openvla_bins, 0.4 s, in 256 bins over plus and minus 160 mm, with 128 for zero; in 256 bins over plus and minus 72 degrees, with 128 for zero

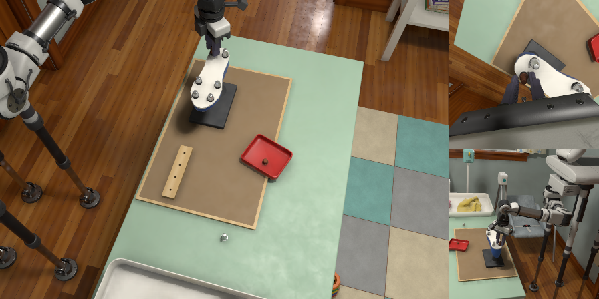R -33 -287 1186, 0 52 86, 53 72 -44, 23. Camera 1051, 0 -51 -86

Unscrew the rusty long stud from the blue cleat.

128 128 128 128 152 168 0
